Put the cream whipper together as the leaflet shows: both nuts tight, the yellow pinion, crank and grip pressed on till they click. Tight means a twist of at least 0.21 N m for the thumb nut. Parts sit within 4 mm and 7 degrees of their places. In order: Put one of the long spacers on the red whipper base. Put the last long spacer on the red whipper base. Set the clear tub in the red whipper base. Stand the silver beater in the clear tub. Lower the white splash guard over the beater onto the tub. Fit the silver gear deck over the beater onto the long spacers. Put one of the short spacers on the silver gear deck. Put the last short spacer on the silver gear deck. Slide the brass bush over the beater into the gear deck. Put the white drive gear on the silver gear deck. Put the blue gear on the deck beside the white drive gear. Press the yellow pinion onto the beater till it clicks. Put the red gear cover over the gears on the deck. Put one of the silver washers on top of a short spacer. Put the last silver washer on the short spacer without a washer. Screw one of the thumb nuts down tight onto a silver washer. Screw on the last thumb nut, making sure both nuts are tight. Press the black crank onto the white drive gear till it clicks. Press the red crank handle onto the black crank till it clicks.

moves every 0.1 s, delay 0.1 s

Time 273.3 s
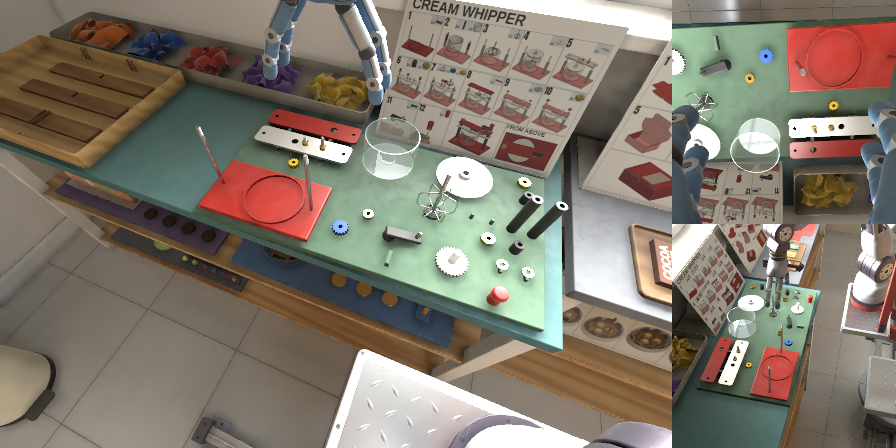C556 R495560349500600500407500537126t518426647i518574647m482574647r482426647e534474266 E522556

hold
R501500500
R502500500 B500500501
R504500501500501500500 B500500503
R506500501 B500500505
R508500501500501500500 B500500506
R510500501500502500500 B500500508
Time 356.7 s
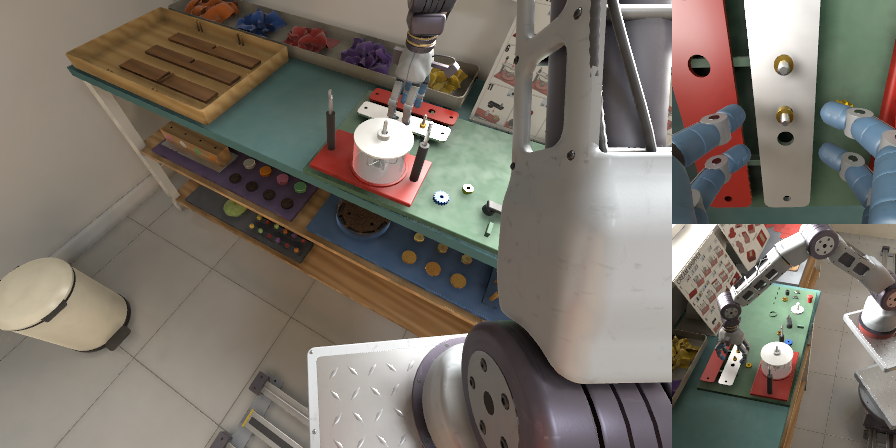C556 R544617415500600500452500412057t518463646i518536646m482537646r482463646e546500337 E495556

R500512499
R500506500
hold
R500500500
hold
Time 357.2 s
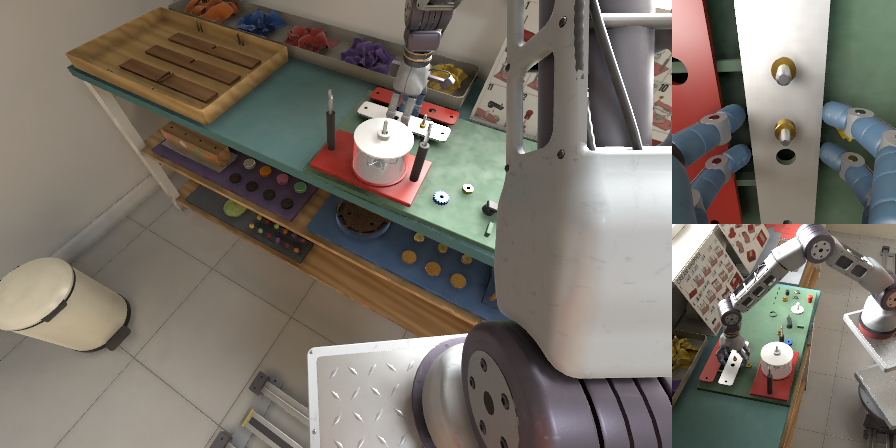C556 R544623415500600500452500412058t518463646i518537646m482537646r482463646e545503340 E495556

Rt500501500i500498500m500499500r500501500
Rt500505500i500495500m500495500r500505500
R499500499t500508500i500492500m500492500r500508500
Rt500511500i500501500m500489500r500511500
Rt500503499i500495499m500495499r500505499
Rt500509498i500483497m500485497r500514497
Rt500515496i500472493m500474493r500523494
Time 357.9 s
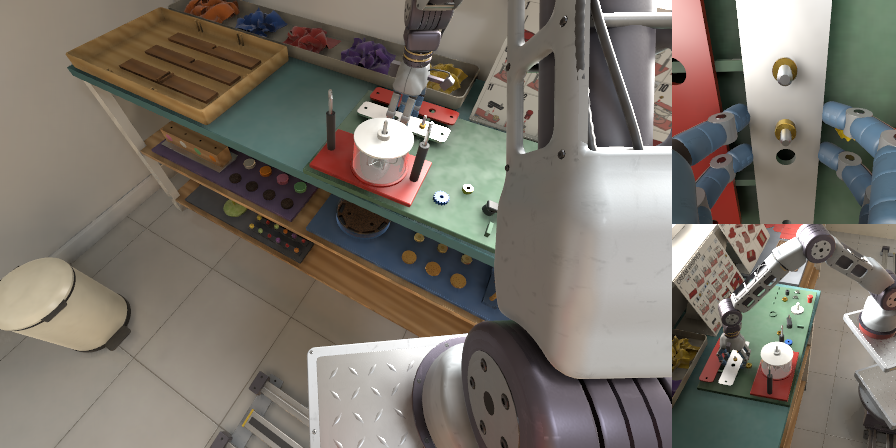C556 R544623415500600500452500412053t518468647i518536647m482535647r482467647e545503340 E495556

Rt500517496i500472493m500473493r500525493
Ri500474493m500475493
Rt500517495
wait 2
R500494500
R500489500
R500487500
R500489500
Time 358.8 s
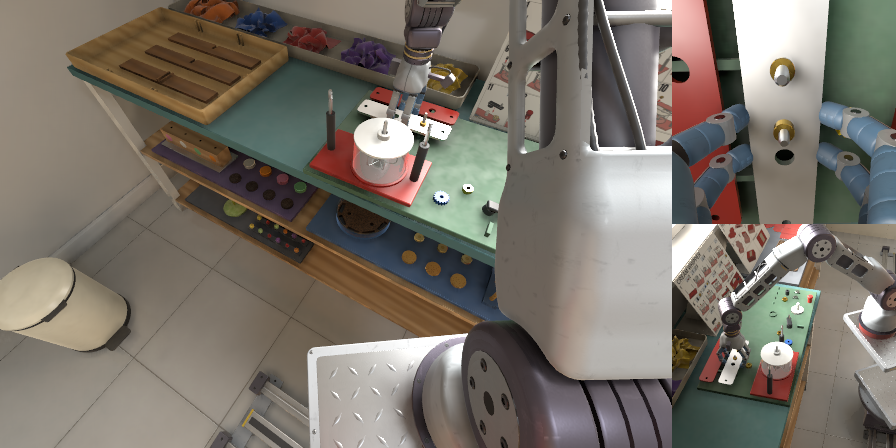C556 R544621414500600500452500412050t518467646i518533646m482533646r482467646e545502339 E495556

hold
hold
hold
R500491500
R500481500500502500500
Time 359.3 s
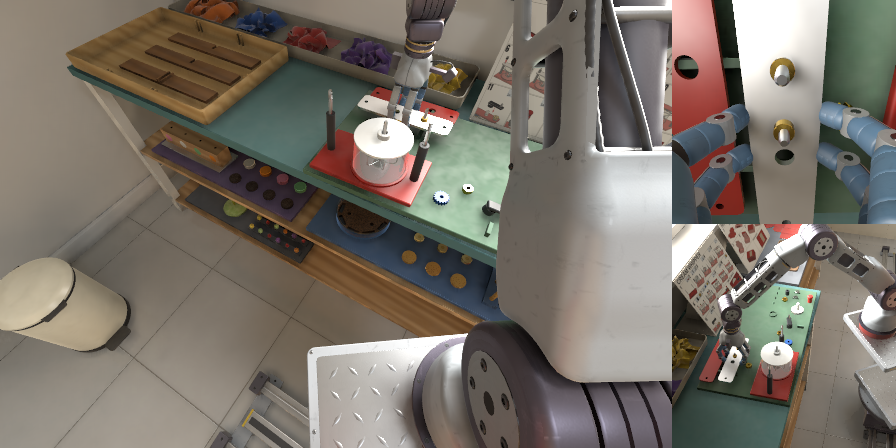C556 R544619414500600500452500412050t518467646i518533646m482533646r482467646e545500338 E495556

R498467498500507500500
R496458495500514500500
R494454491500523500500
R492460488499530500500
R491468486499533500500
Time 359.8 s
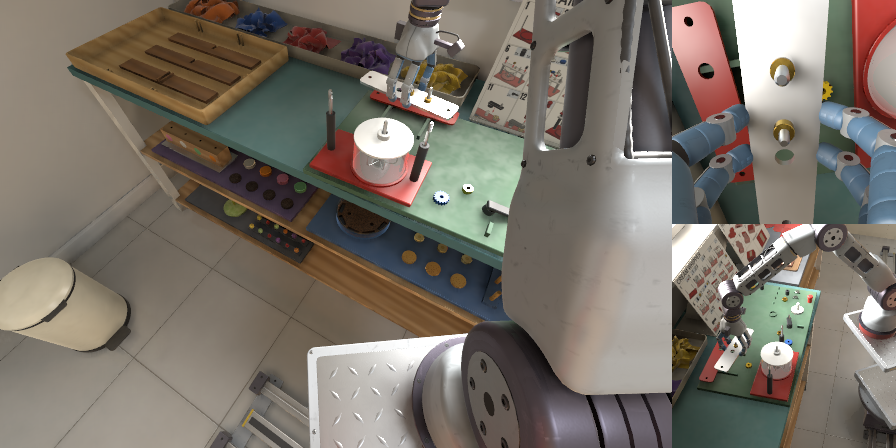C556 R542601412500600501435501424050t518467646i518533646m482533646r482467646e545492330 E495556

R492475486499535500500
R492480486500535500500
R491484485500535500500
R491487486500535500500
R492489486499535500500
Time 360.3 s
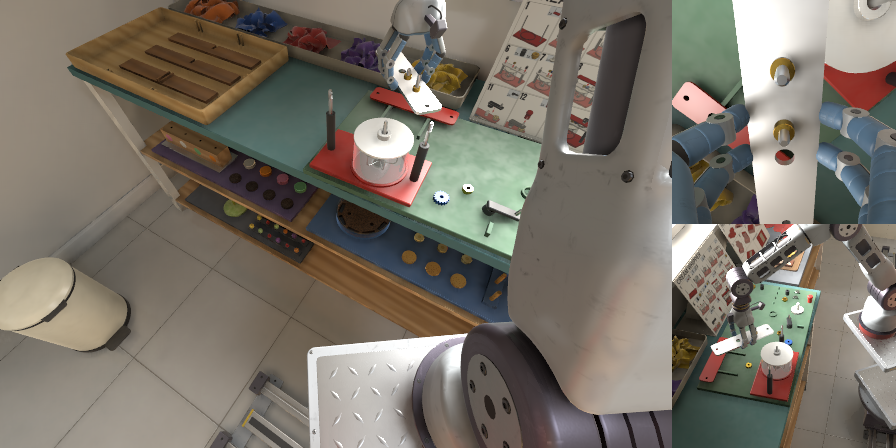C556 R537588405500600500402500479050t518467646i518533646m482533646r482467646e543483320 E495556

R491489486499535500500
R491489486500535500500
R491489486500535500500
R492490486500535500500
R492490487500535500500
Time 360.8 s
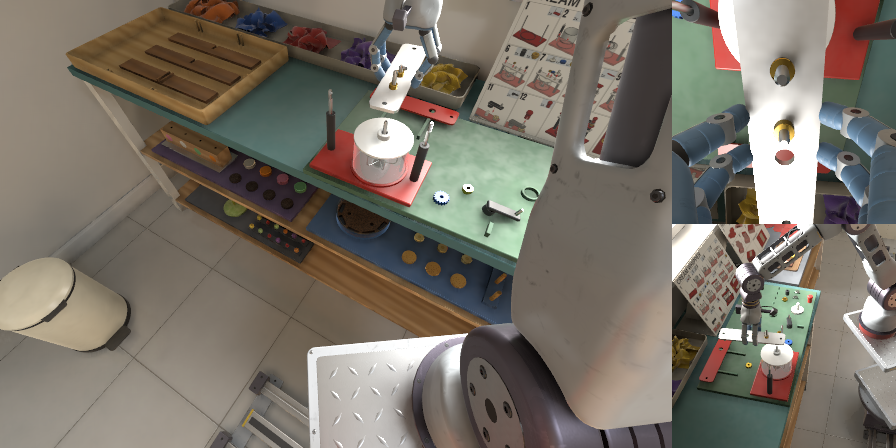C556 R532582397500600500410501544050t518467646i518533646m482533646r482467646e541478312 E495556

R492490486500535501500
R491489486500535501500
R491490485499535500500
R491490486499535500500
R492491486500535500500
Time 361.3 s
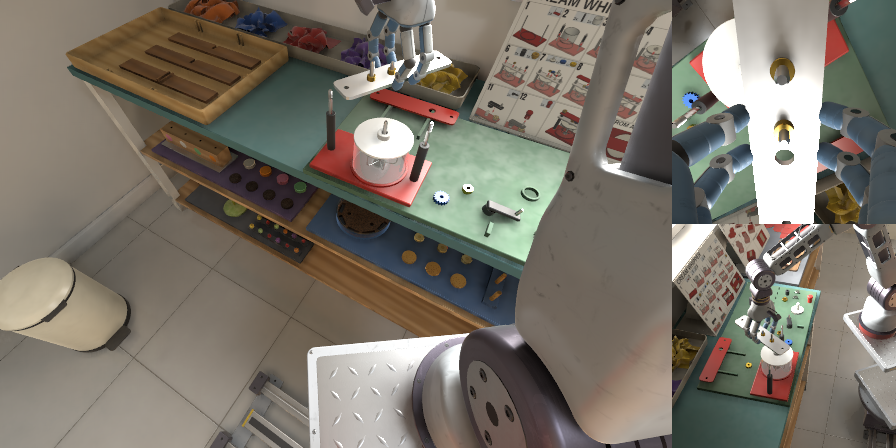C556 R528577389500600500457500590050t518467646i518533646m482533646r482467646e540474305 E495556

R491492485500535500500
R491495485500535500500
R491499486500535500500
R492504487500533500500
R494514490500525500500
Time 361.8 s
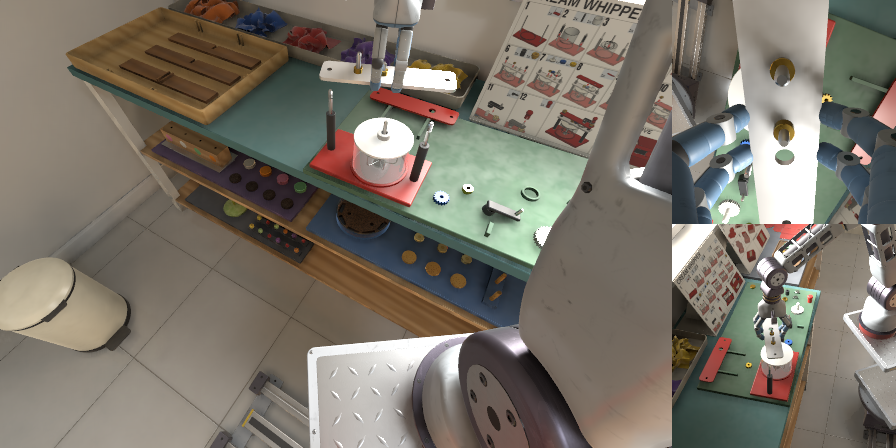C556 R523574382500600500521500598050t518467646i518533646m482533646r482467646e539471297 E495556

R496521494500516500500
R498520497
R500512499500502501500
R500506500
hold
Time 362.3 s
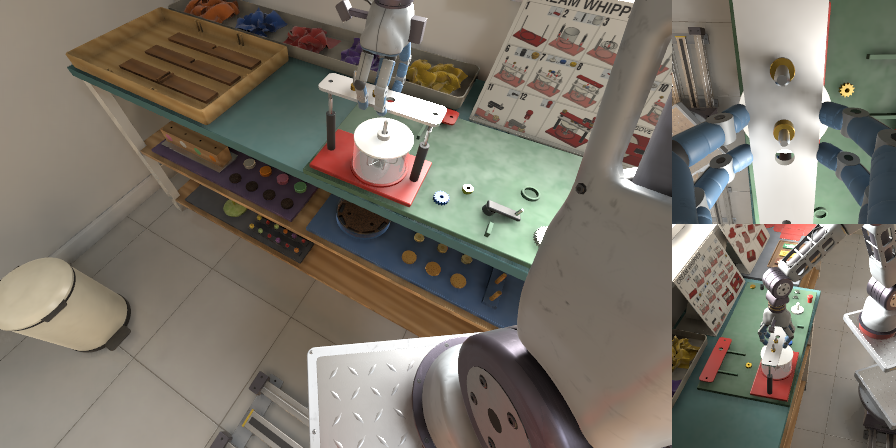C556 R521583378500600500547500588050t518467646i518533646m482533646r482467646e538472299 E495556

hold
hold
R500502500500500499500
R500505501
R499506500
R500505500
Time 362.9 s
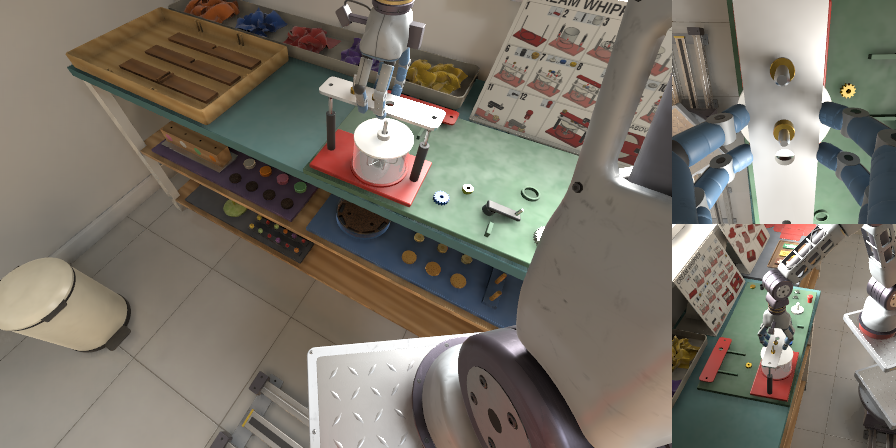C556 R521585379500600500547500588050t518467646i518533646m482533646r482467646e538472300 E495556

R500504500
R500503500
hold
hold
hold
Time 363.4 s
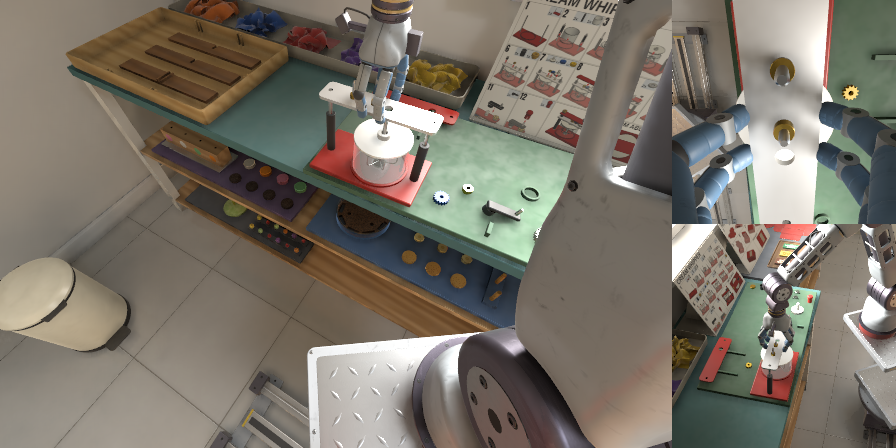C556 R521587378500600500547500588050t518467646i518533646m482533646r482467646e538473301 E495556

R500505500
R499510500
R499511500
R500507500
R501504500
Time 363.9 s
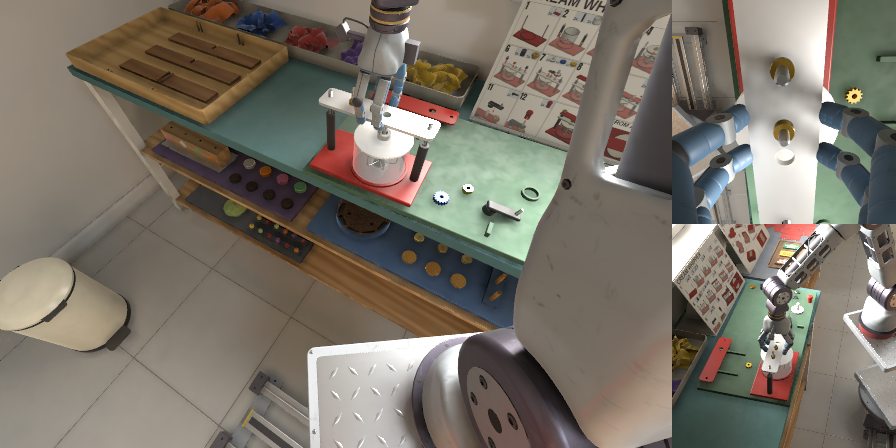C556 R521591379500600500547500588050t518467646i518533646m482533646r482467646e537473303 E495556

hold
hold
hold
R500504500
R499510499
R499514500
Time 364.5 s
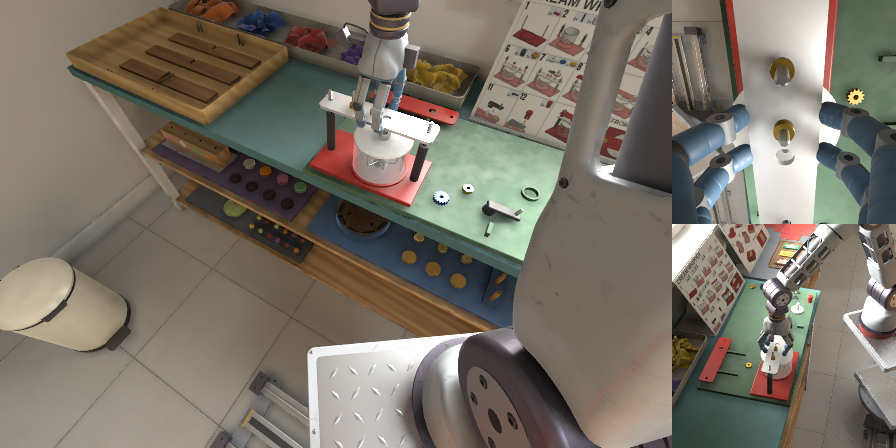C556 R521593379500600500547500588050t518467646i518533646m482533646r482467646e537474304 E495556

R500514500
R501511500
R500506500
hold
R500500500
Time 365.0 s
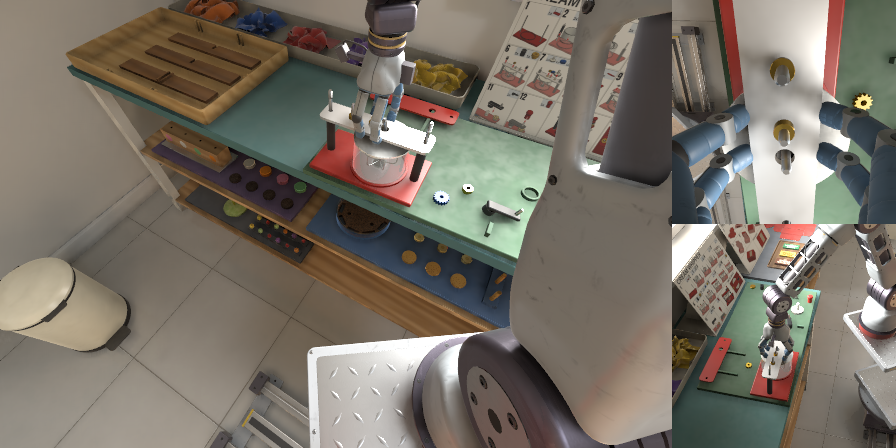C556 R521599378500600500547500588050t518467646i518533646m482533646r482467646e536476307 E495556

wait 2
R500501500t500508498i500487497m500487497r500513497
Rt500501500i500499500m500499500r500501500
Rt500499500i500501500m500501500r500499500
hold
Rt500499500i500501500m500501500
R500500499r500499500
R500496500t500495500i500505500m500505500r500495500
R500490500t500494500i500507500m500507500r500493500
R500486500i500505500m500505500r500495500
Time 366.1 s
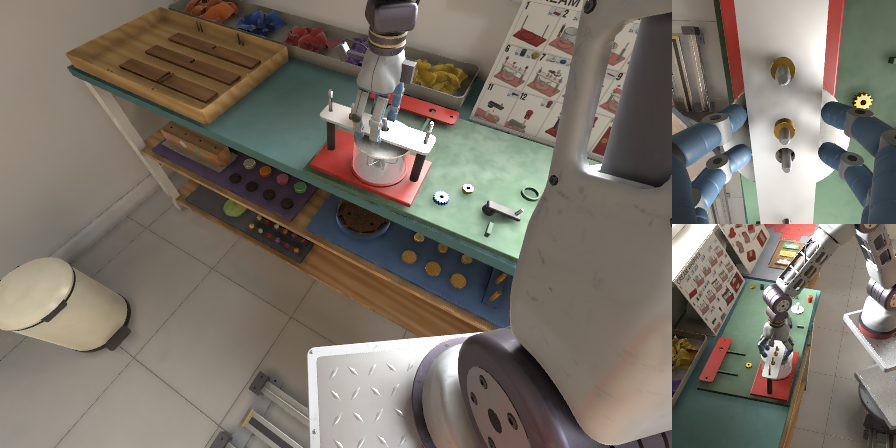C556 R521598378500600500547500588060t518462646i518538647m482538647r482463646e536476307 E495556

R500486500t500498500i500502500m500502500
R500491500
hold
hold
hold
R500492500t500504500i500496500m500496500r500504500
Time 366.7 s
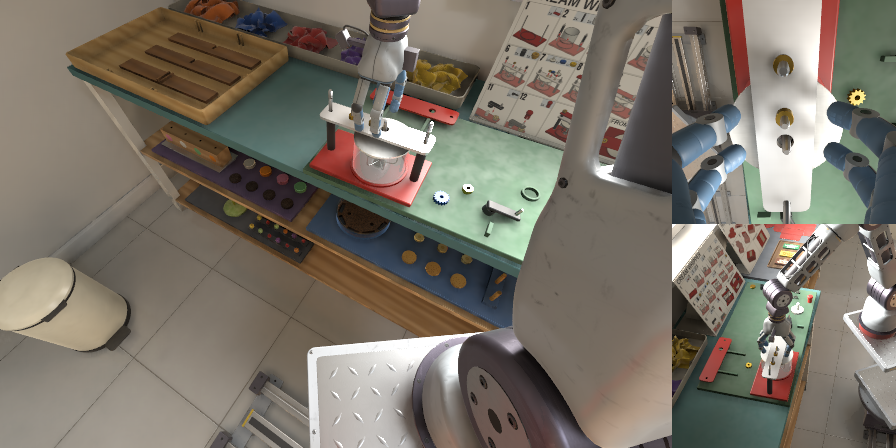C556 R521593378500600500547500588066t518459646i518541647m482541647r482459646e537474304 E495556

R503483499t500507500i500493500m500493500r500507500
R512473495t500510500i500490500m500490500r500510500
R523468490t500511500i500489500m500489500r500511500
R536473485t500507500i500493500m500493500r500507500
R544484482t500505499i500492499m500492499r500507499
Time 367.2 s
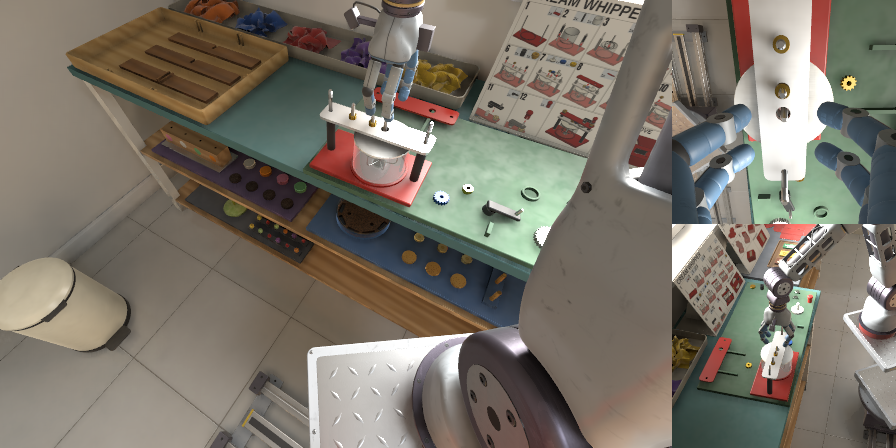C556 R526582376500600500547500588047t518469646i518532647m482532647r482468647e540470296 E495556

R547494481499499500500t500501500i500499500m500499500r500501500
R548501480t500503500i500497500m500497500r500503500
R549506480t500504500i500493499m500494499r500506499
R548509480500500499500t500511497i500483495m500483495r500517495
R548512481t500500501i500499500m500499500r500501500
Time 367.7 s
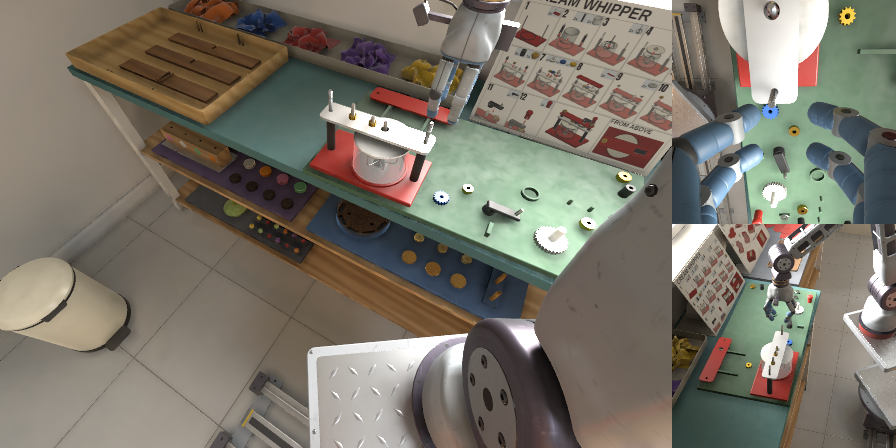C556 R552579366499600500546501589033t518476646i518525646m482525646r482475646e549466286 E495556

R548513481t500497501r500496502
R547514480500499499500i500508503m500508503
R547515479i500504501
R547514480
R546514481
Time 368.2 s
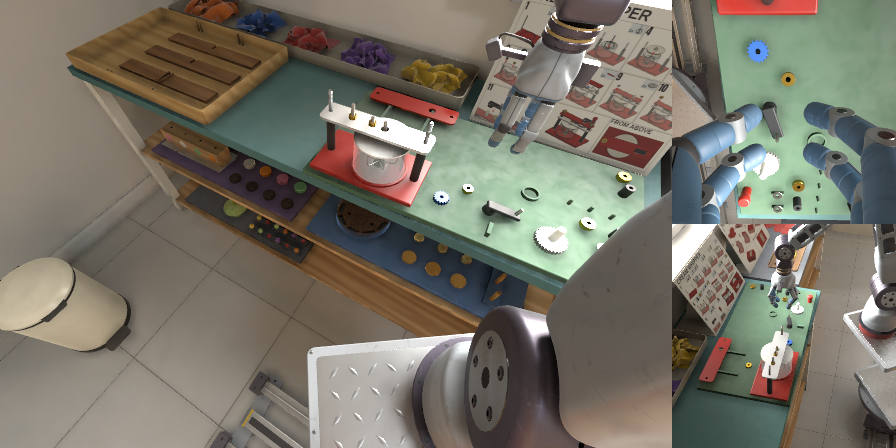C556 R578587355500600500545500589032t518476646i518524647m482524647r482476647e556466283 E495556

R546514481
R547515480
R548515480
R548514481500499499500
R547514481
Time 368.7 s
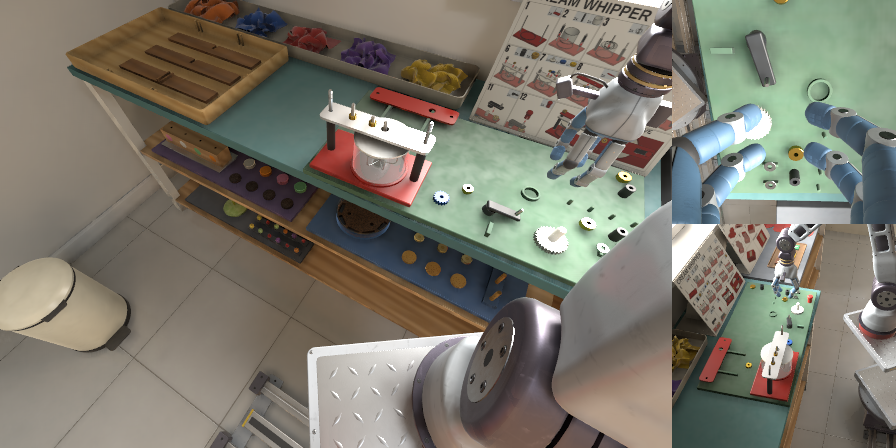C556 R604595344500600500545500589033t518476646i518524647m482524647r482476647e566468285 E495556

R546514481
R547514481
R548515480
R546517481500499500500
R541520484
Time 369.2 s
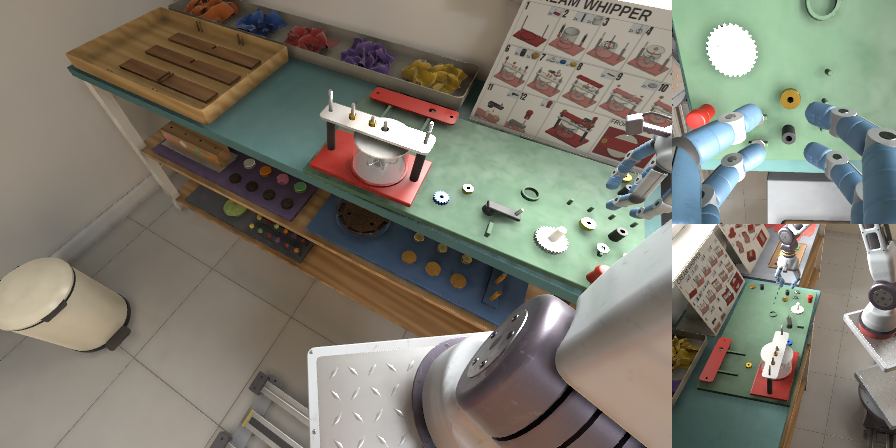C556 R630602334500600500544500590033t518476646i518524647m482524647r482476647e581473288 E495556

R529523488
R517524493
R507519497
R502513499
R500506500
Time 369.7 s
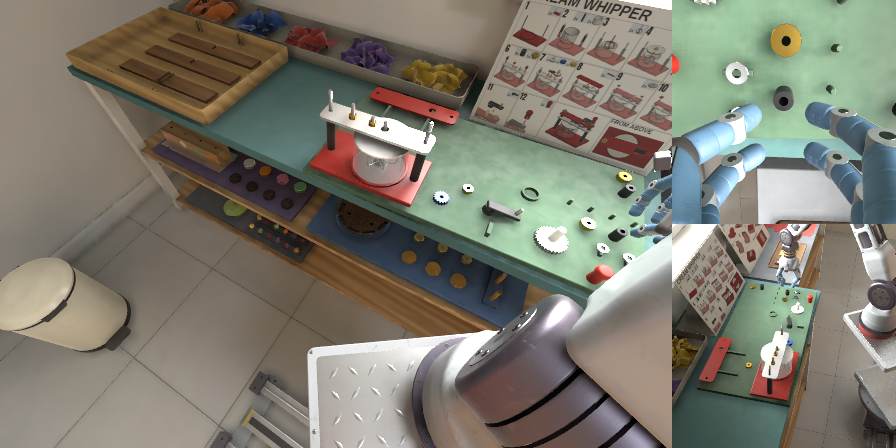C556 R643614328499600500543500590033t518476646i518524647m482524647r482476647e594480291 E495556

R500502500
R499500500
hold
R500501500
R500505500
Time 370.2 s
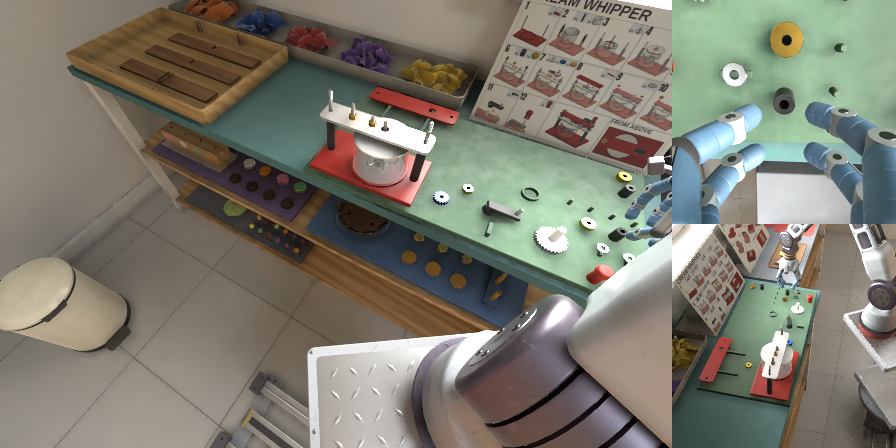C556 R643616328500600500543500590033t518476646i518524647m482524647r482476647e595480292 E495556

R500510500
R499514500
R499516500
R500513500
R500508500
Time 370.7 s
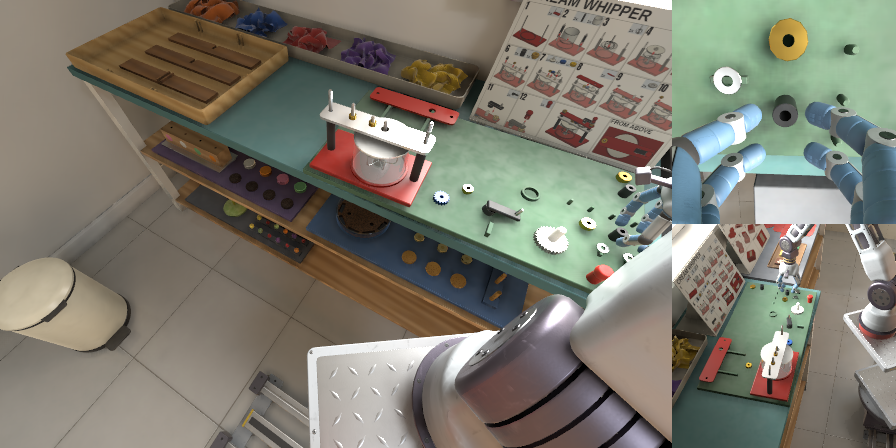C556 R643622328500600500543500590033t518476646i518524647m482524647r482476647e598483294 E495556

hold
hold
hold
R501500501t500503500i500497500m500496500r500504500
R501500502t500505500i500495500m500495500r500505500
Rm500495500r500505500
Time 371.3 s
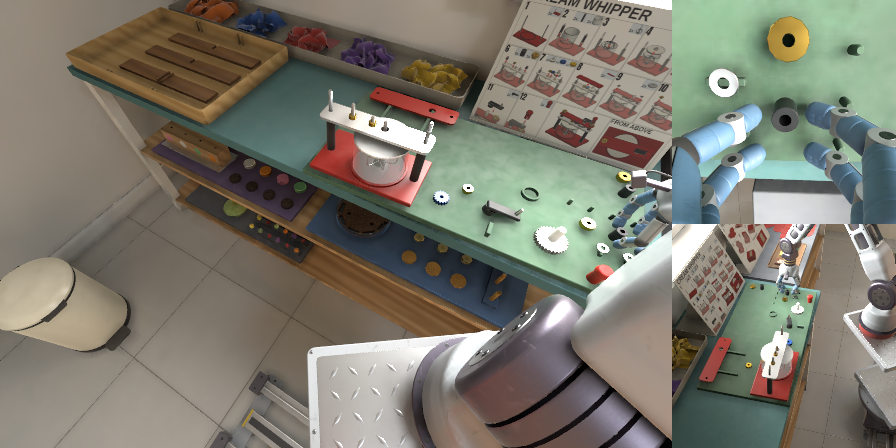C556 R643623328500600500543500590032t518476646i518524647m482524647r482477647e599484295 E495556

Rt500505500i500495500m500494500r500505500
Rt500505500i500495500m500495500r500505500
Rt500505500i500495500m500494500r500505500
Rt500505500i500495500m500494500r500505500
Rt501500500i500499500m500494500r500505500
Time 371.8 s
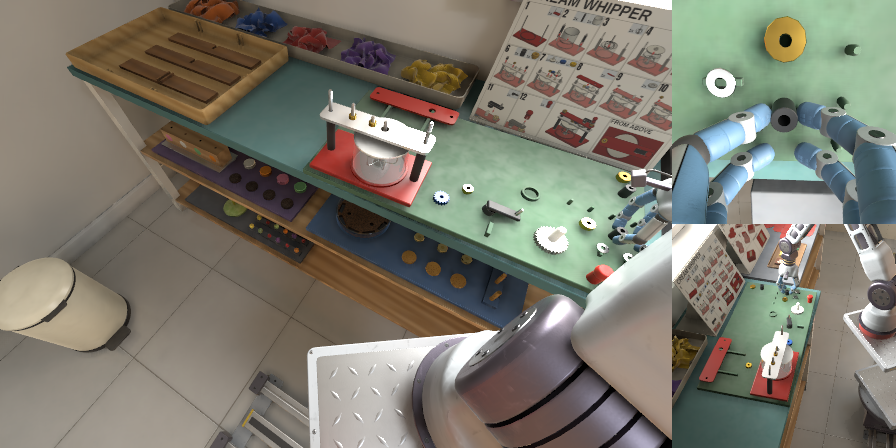C556 R643624328500600500543500590017t518484647i518517647m482515647r482484647e599484295 E495556

Rt500499500m500494500r500506500
Rm500494500r500506500
Rm500494500r500506500
Rt500502499i500498499m500498499r500502499
Rt500506498i500493498m500495497r500505497
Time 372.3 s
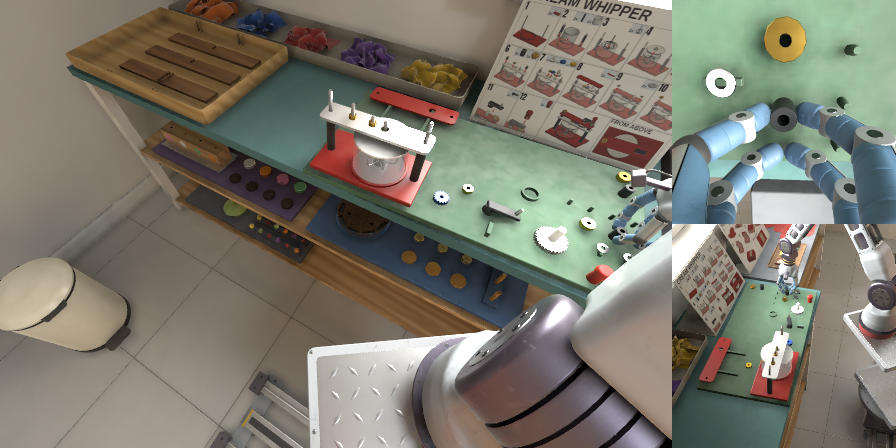C556 R643623328500600500543500590017t518483647i518517647m482507647r482492647e599484295 E495556

Rt500509497i500488496m500490495r500510495
Rt500510497i500485495m500488494r500512494
hold
R500499500t500509496m500488494
R500494500
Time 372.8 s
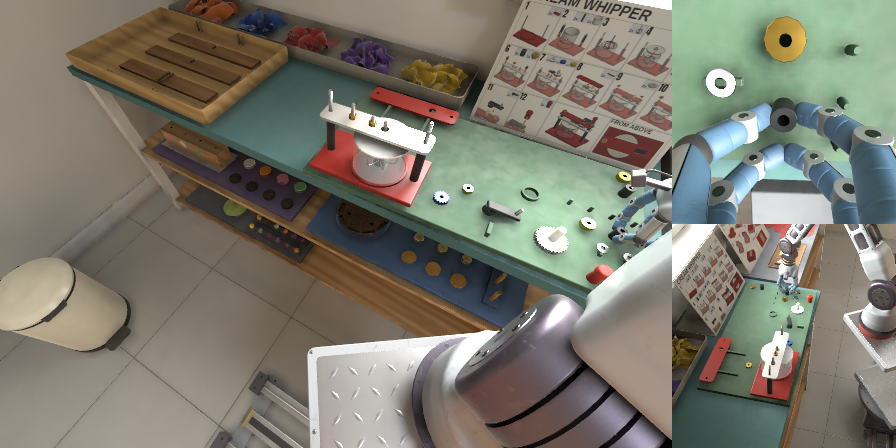C556 R643624328500600500543500590014t518485647i518515647m482505646r482494646e599484295 E495556

R500488500i500486494
R500487500
R500490500
R500494500
hold
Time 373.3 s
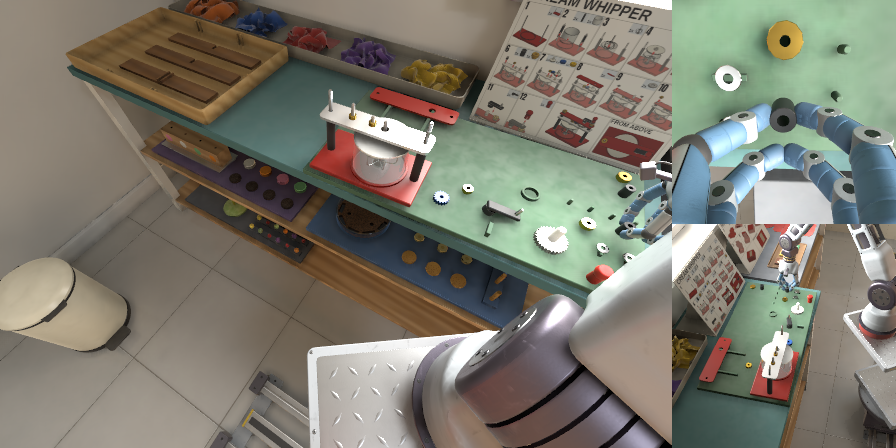C556 R643619328500600500543500590013t518485646i518514646m482505646r482494646e596482293 E495556

hold
R498493501
R493485503
R480477508
R466473513
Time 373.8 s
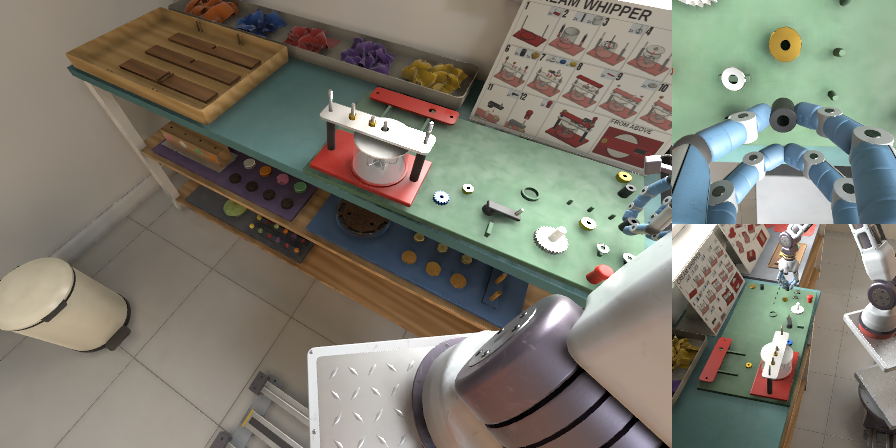C556 R642615329500600500544500590013t518485646i518514646m482505646r482494646e594480292 E495556

R458474516500501500500
R454478518
R453479518
R453479518
R453480518500501501500
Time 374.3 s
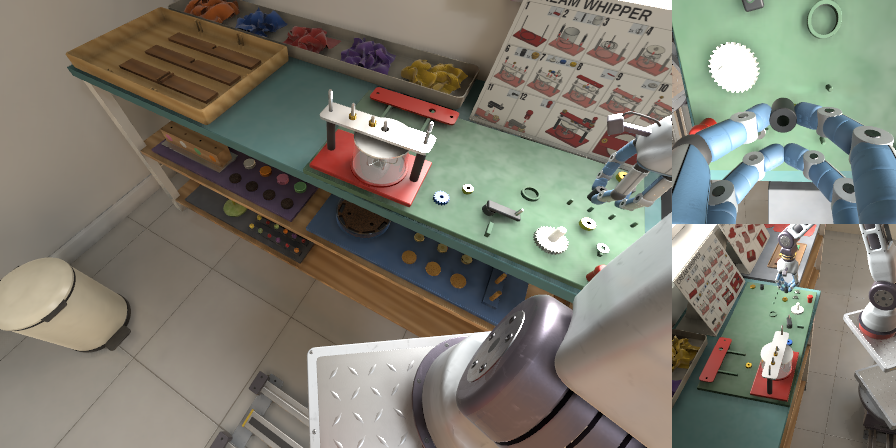C556 R620602338500600500544500590013t518485646i518514646m482505646r482494646e576471288 E495556

R452480518
R452480518
R453480518500501500500
R453480518
R452480519
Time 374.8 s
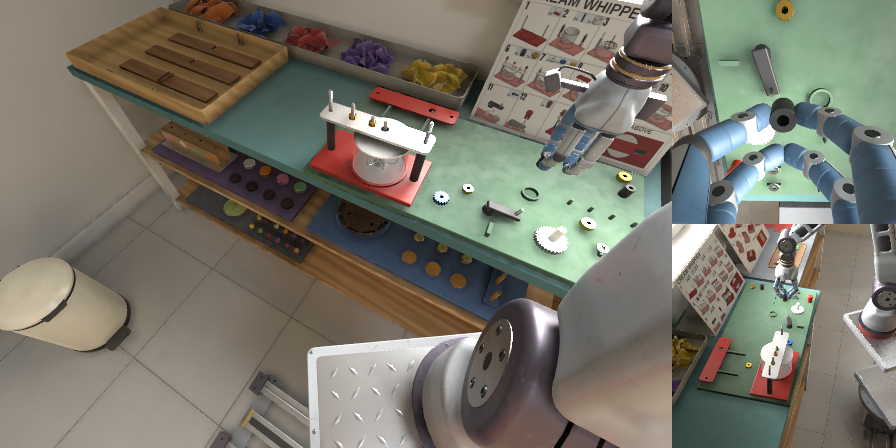C556 R594591347501600500546500589013t518485646i518514646m482505646r482494646e561466283 E495556

R452480519
R453479519500501501500
R453479519
R453481519
R455484518
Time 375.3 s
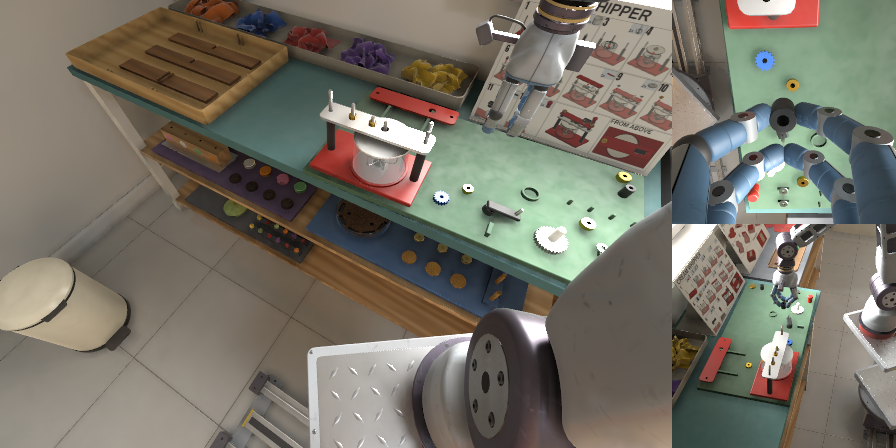C556 R567579357501600500547500588013t518485646i518514646m482505646r482494646e552465279 E495556

R459489515
R470501510500501501500
R482511506
R492514503
R498512501
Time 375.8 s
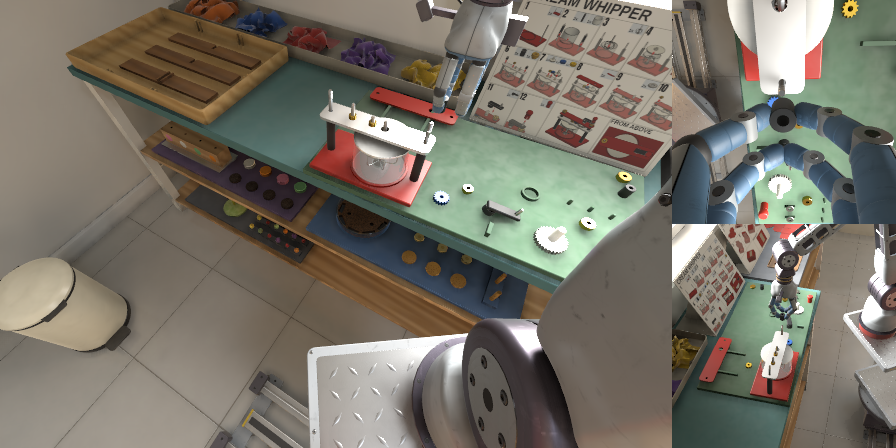C556 R549577364501600500547500588013t518485646i518514646m482505646r482494646e547466283 E495556

R500507500
R500503500
R500500500
hold
R500500500
R500503500
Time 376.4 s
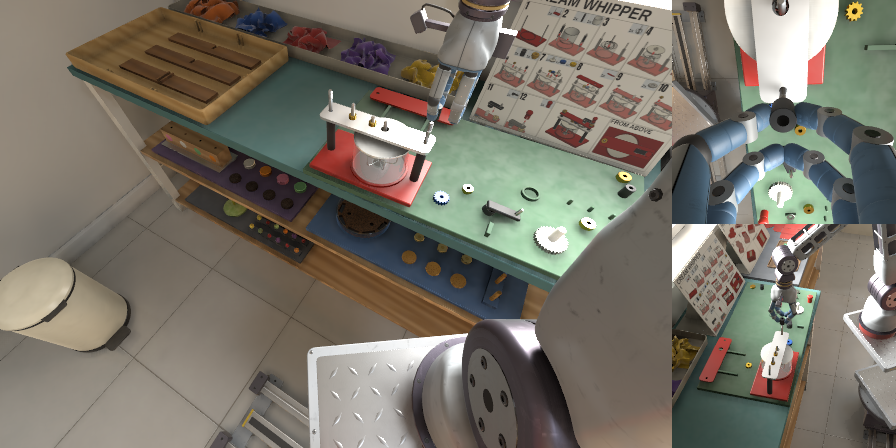C556 R548580364500600500547500588013t518485646i518514646m482505646r482494646e547466285 E495556

R500506500
R500507500
R500507500
R500505500
R500504500
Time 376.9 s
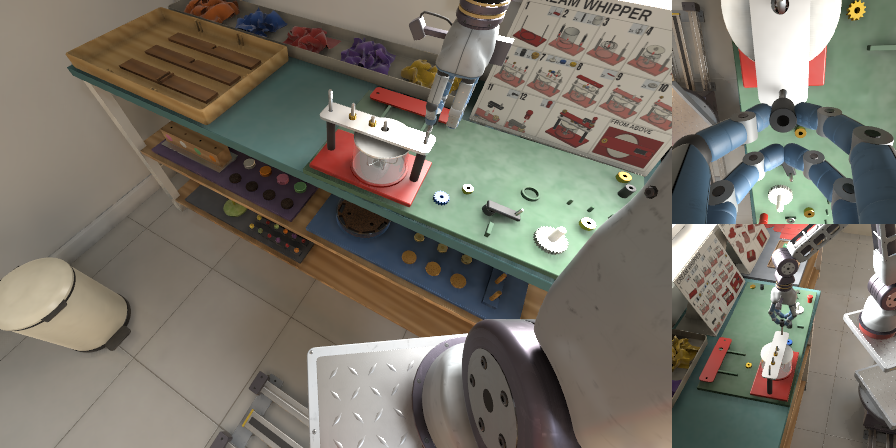C556 R548583364500600500547500588013t518485646i518514646m482505646r482494646e547467286 E495556

hold
R500501500
hold
hold
R500508500
R500516500
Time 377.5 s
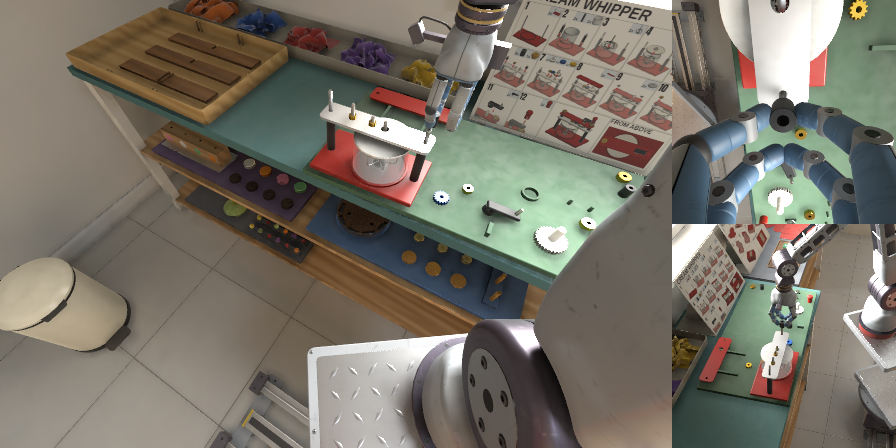C556 R548584364500600500547500588013t518485646i518514646m482505646r482494646e547467287 E495556

R500521500
R501520500
R501516500
R500509500
R500505500
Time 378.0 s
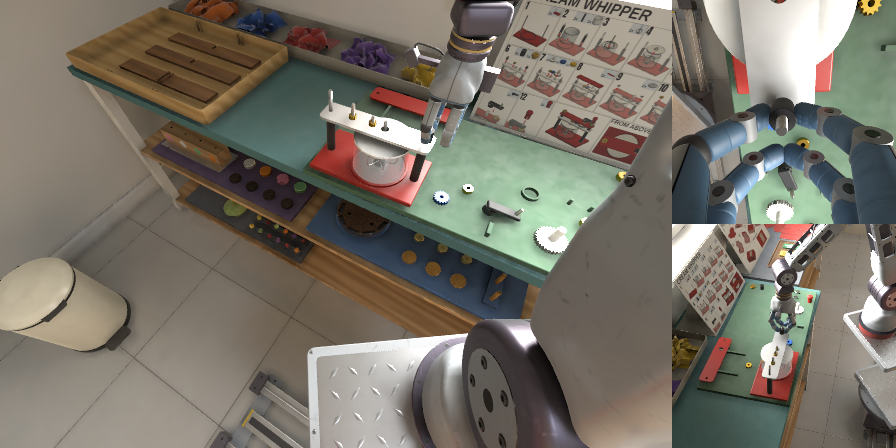C556 R548594364500600500547500588013t518485646i518514646m482505646r482494646e548469293 E495556

R500502500
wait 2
Rt500507497i500490496m500491496r500509496
Rt500502499i500497499m500497499r500503499
Rt500499500i500501500m500501500r500499500
R500499500
R499496500t500499500i500501500m500501500r500499500
R499491500
R500487499t500497500i500503500m500503500r500497500
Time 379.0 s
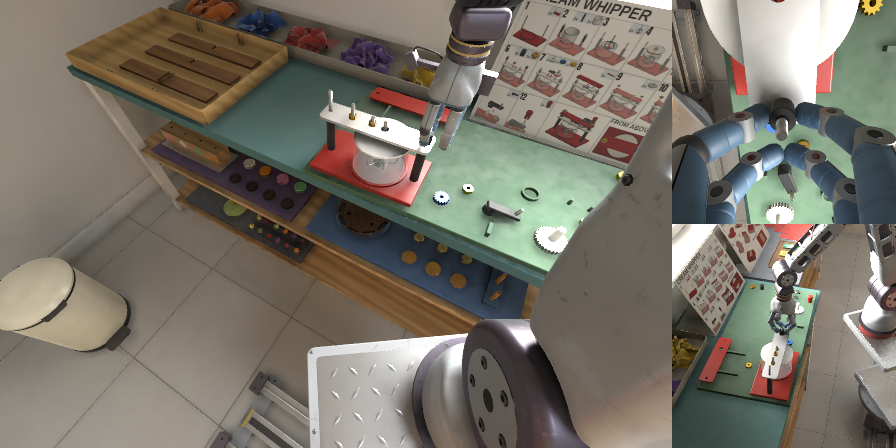C556 R548594364500600500547500588017t518483647i518516647m482507646r482492646e547469293 E495556

R501486500t500494500i500506500m500509500r500491500
R501491500t500491500i500509500m500516500r500485500
R500497500t500494500i500507500m500514500
Rt500498500i500503500
Rt500501500r500496500
